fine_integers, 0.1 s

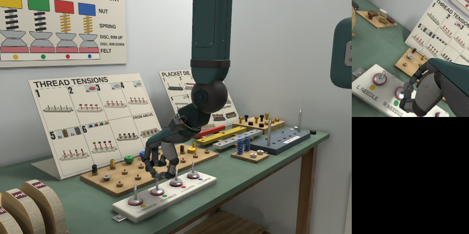R 522 138 53, -1 14 -99, 100 5 0, 9, tips 18 29 107, 18 63 108, 7 43 68. Camera -18 574 341, 72 -66 -20, -68 -74 0
52232,13752,5299,-20882,-21977,-1514,940,1773,2870,10691,1763,6287,10837,653,4333,6792

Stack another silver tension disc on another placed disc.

52237,13760,4888,-20905,-21975,-1506,627,1735,3014,10603,1777,5935,10686,650,4332,6864
